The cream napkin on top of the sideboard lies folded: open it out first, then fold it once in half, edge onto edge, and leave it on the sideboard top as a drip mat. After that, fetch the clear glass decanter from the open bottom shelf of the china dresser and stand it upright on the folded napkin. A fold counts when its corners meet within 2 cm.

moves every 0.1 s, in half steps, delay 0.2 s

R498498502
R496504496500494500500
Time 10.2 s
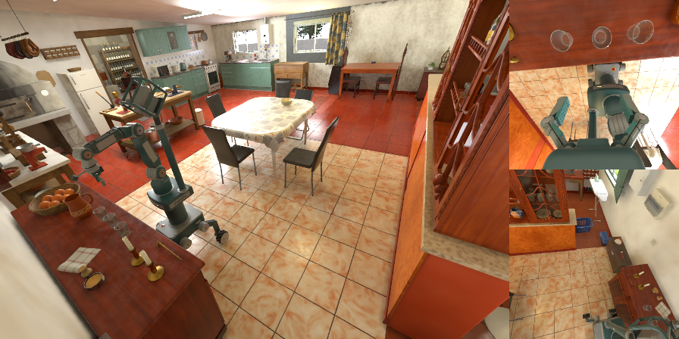C534 R254669500500600500420500560070

R491516487500484500491
R481534468500466500500
R471556449500448500489
R465570437500438500500
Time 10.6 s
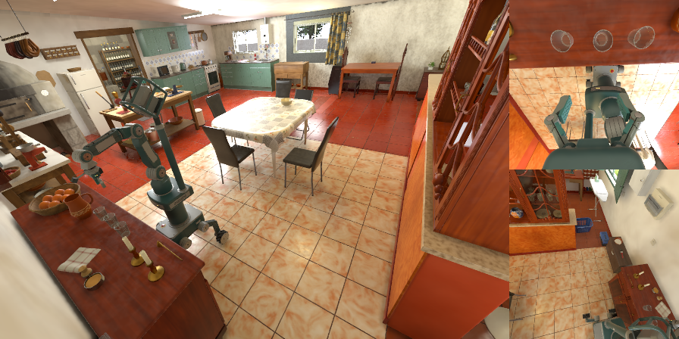C534 R252672497500600501415500553061

R463576433498432500490
R461578430498430500500
R461576430498430500494
R461578430498430500500
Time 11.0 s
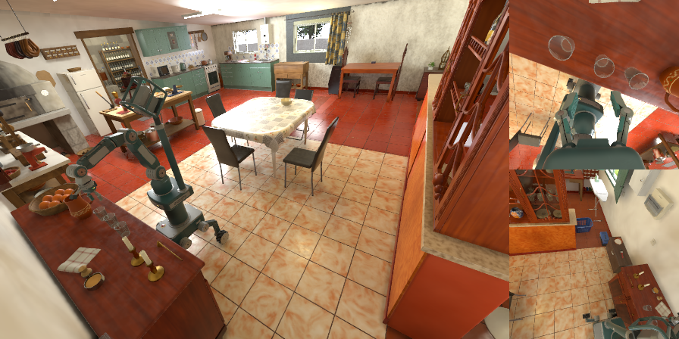C534 R244690481500600501400500502045

R463578429498430500500
R463578429498430500500
R461578430498428500500
R461578430498428500500
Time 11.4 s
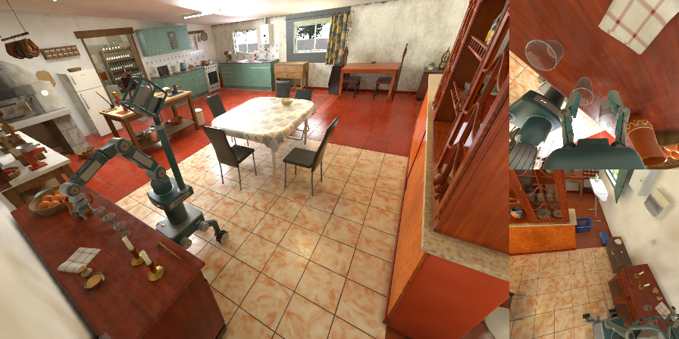C534 R236705467500600501410501457041

R461576430498430500500
R463576431498432500500
R463574435498434502500
R470560447498444502500
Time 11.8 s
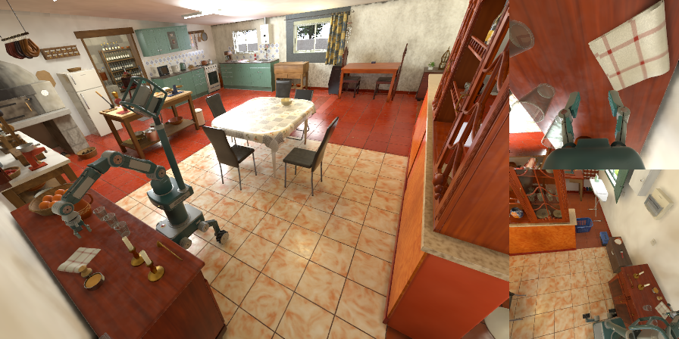C534 R227725450501600501449501414041

R480538464498462500500
R488518481498478500500
hold
hold
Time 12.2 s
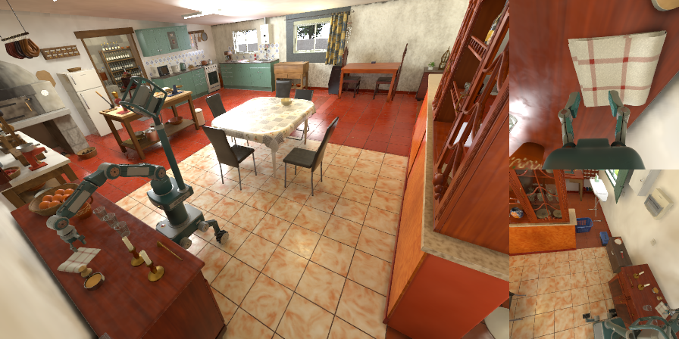C534 R222735441500600501478501403041

R500496502
hold
R500500502
R500510500
R500526498
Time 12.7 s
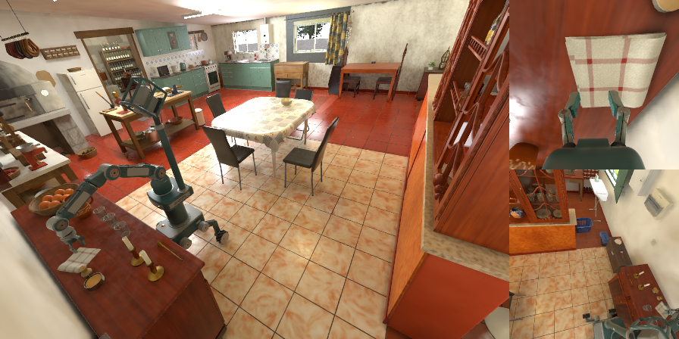C534 R222736441500600500478500402041

R498538496
R498542498
R498530500
R500520502
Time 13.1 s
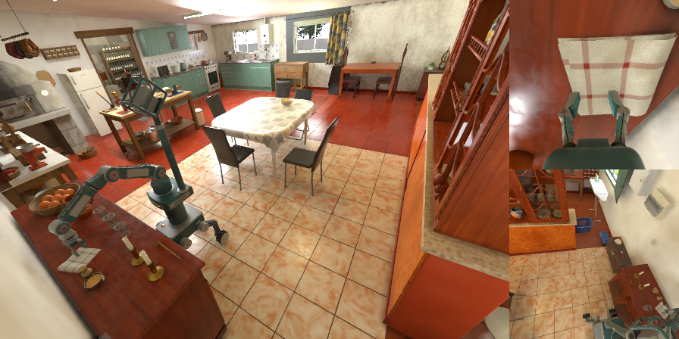C534 R221743440500600500478500402041

R500510502
R500506502
hold
hold
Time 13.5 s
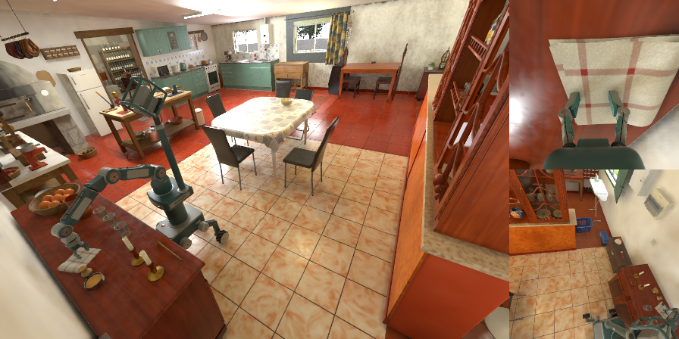C534 R221747440500600500478500402041

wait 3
R498494504
hold
hold
R501496506
R506496516500506500500
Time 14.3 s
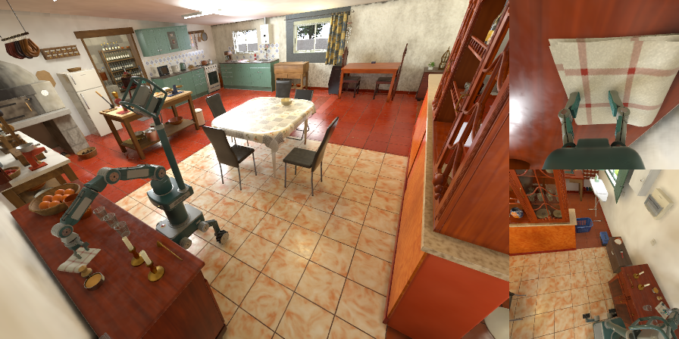C534 R221747440500600500478500402041

R509496529500512500500
R515496547500518500500
R518496558500524500500
R518496562500526500500
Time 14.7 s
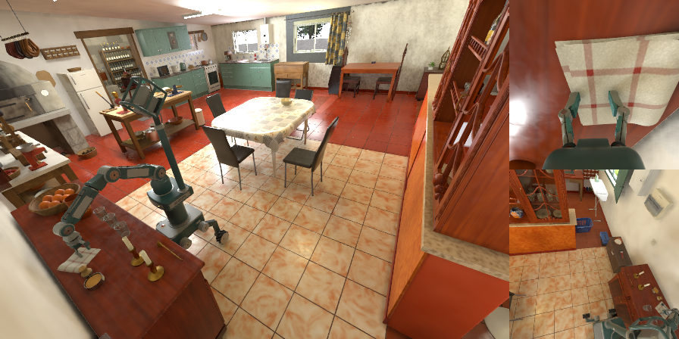C534 R223747444500600500472500404041

R519498564500526500500
R521498564500526500500
R520496560500526500500
R515496551500522498500
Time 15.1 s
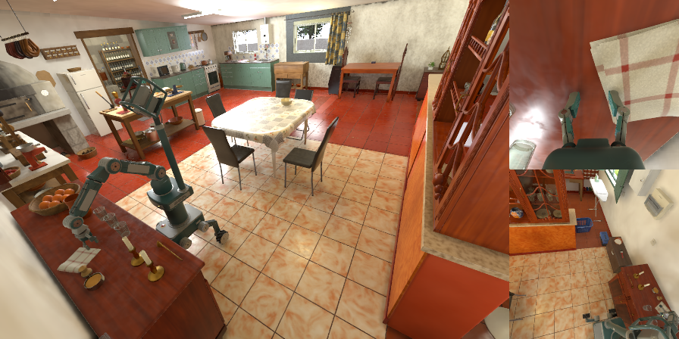C534 R227747457500600500454500411041

R510496537500516498500
R506490519
R503482508
R500482502
